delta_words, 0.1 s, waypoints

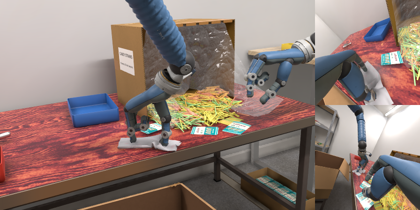R 349 327 1153, -46 87 -18, -88 -47 1, 15, tips 26 46 198, 34 103 200, 7 71 120, -19 64 106. L -59 446 1078, 0 100 0, 94 0 -35, 62, tips 28 -14 198, 27 -135 200, 11 -70 112, -19 -66 99. Camera 473, -2 29 96, 100 6 0

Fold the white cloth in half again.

R away 1t500500500i499500500m501500500r500500499 L left 13 down 2 near 13 cw 24 close 1t499499500i500500500m500500504r500501505
